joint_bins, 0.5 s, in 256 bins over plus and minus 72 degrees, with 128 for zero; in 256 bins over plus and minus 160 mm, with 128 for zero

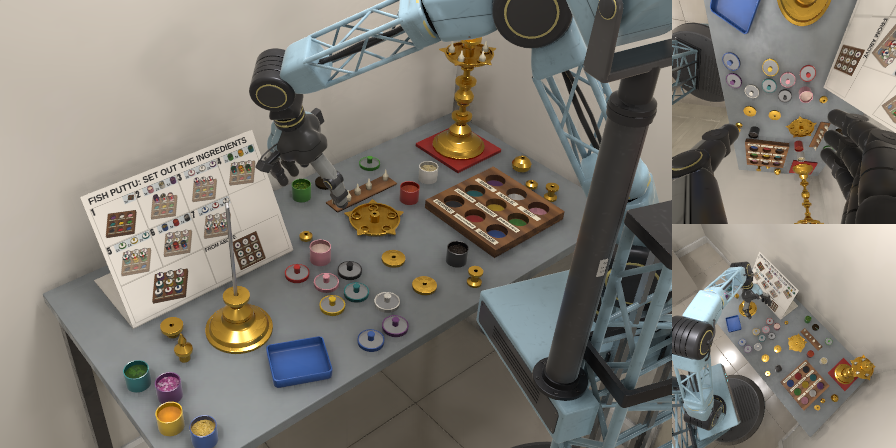R joints -49 24 6 97 -19 70 38, 489 454 313, 13 -29 -95, 91 42 0, 116, tips 0 -74 176, 30 66 178, 0 66 178, -30 66 178. Torso joints 459. Base. Camera -792 842 1284, 74 -25 -63, -32 -95 0

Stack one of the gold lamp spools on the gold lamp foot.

143 117 124 150 132 110 115 134 128 139 128 128 114 128 128 114 128 128 114 128 128 128 128 128
